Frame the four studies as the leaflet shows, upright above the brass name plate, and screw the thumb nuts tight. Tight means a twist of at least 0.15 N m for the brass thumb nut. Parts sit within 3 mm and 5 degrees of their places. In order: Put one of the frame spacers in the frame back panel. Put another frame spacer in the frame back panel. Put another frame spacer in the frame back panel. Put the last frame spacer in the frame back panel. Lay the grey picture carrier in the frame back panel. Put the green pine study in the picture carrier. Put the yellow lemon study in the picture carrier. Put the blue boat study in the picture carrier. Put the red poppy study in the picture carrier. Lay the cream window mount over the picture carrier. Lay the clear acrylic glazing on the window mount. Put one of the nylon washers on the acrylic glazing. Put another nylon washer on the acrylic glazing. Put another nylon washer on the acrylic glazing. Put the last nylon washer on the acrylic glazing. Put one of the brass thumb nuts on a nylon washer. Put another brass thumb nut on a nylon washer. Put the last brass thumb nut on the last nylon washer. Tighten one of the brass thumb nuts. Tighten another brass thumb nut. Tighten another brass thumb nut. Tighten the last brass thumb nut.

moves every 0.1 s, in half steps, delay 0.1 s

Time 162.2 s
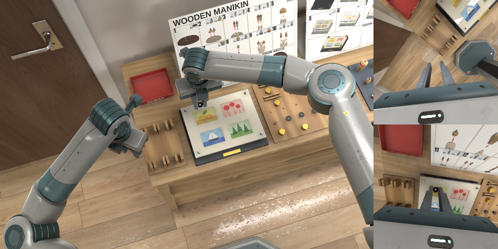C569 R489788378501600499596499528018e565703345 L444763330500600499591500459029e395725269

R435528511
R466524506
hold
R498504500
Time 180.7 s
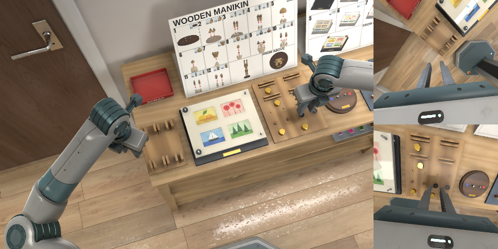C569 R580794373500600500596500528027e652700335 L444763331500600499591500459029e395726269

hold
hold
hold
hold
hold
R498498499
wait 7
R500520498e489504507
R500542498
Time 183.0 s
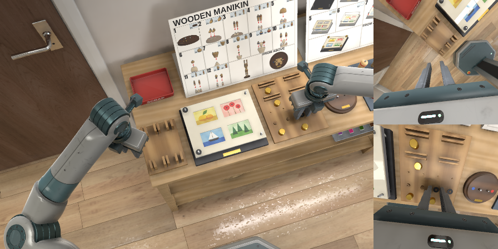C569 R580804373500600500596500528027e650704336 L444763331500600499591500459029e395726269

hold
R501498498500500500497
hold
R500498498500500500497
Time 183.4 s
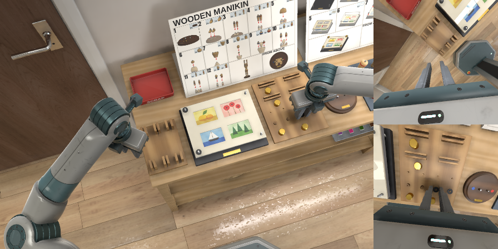C569 R580804373500600500596500528021e650704336 L444763331500600499591500459029e395726269

hold
R500498498500500500497
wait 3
R500474498500500500493
R500446498
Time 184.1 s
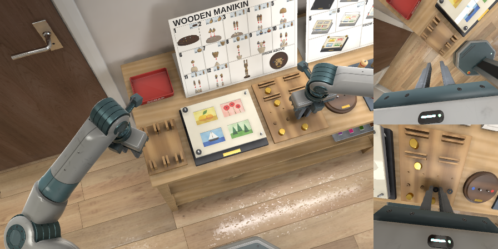C569 R580803373500600500596500528018e650703336 L444763331500600499591500459029e395726269

R490416494
R477404489
R443420475e471462515
R408450458e439468531
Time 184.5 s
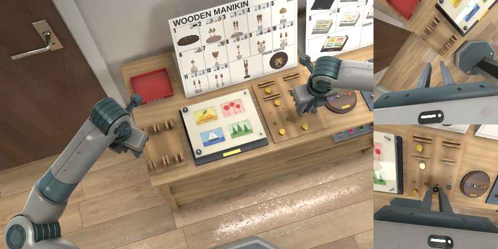C569 R578792372500600501596500528018e651699335 L444762331500600499591500459029e395726269

R383476448
R369492443
R369500441
R376510443
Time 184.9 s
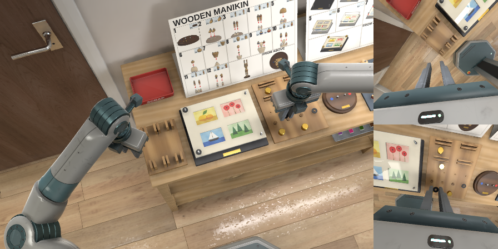C569 R560787364501600500596499528018e640695341 L444763331500600499591500459029e395726269

R401522454e413516531
R428532466e433520522
R459526481e456512513
Re479512507 Le500498502
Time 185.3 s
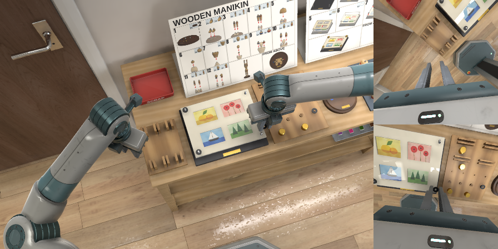C569 R544791357501600500596499528018e625697346 L444763331500600499591500459029e395725269

hold
R499498496
hold
hold
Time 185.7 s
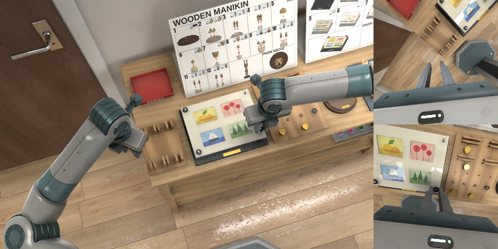C569 R543792357500600500596500528018e623698347 L444763331500600499591500459029e395725269

hold
hold
hold
hold
hold
R502498500
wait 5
R503500495
R504502493
R505504488
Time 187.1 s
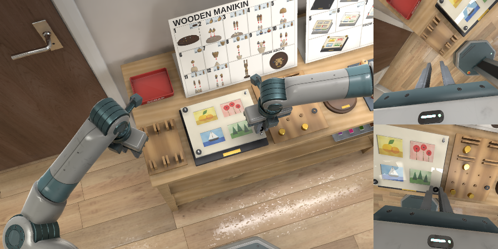C569 R543792357500600500596500528018e623698347 L444763331500600499591500459029e394725269

R507504486
R505506486
R504510491
R503512493
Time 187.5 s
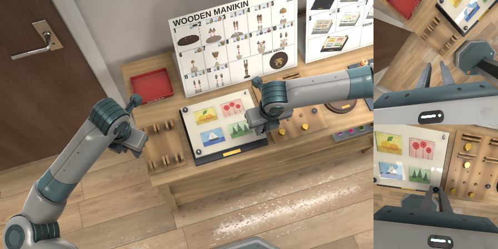C569 R544793355500600500596500528018e624698346 L444763331500600499591500459029e394725269

R503514495
R501514496
R501514498
R501514498
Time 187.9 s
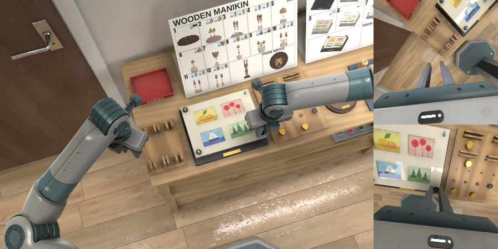C569 R544796354500600500596500528018e624700347 L444763331500600499591500459029e394725269

hold
hold
R500502500
hold
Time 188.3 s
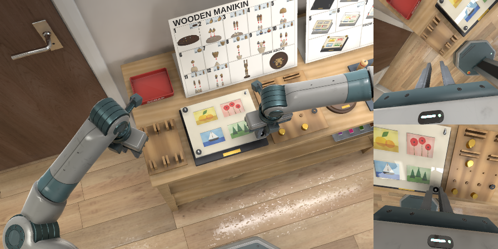C569 R544798354500600500596500528018e624701347 L444763331500600500591500459029e394725269

hold
R500500500500500500514
R502500500500500500509
R501500498
R501500498
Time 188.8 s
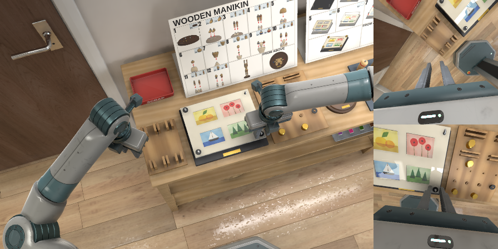C569 R544798354500600500596500528027e624701347 L444763331500600499591500459029e395725269

hold
R501484498
R501464498
R520446508
R550440519e550464484
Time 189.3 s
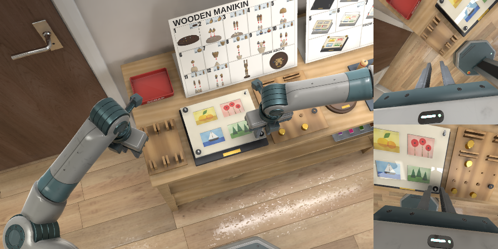C569 R544794355500600500596500528027e625699346 L444763331500600499591499459029e395725269

R582454534e572468475
R605472545
R617488550
R622494553
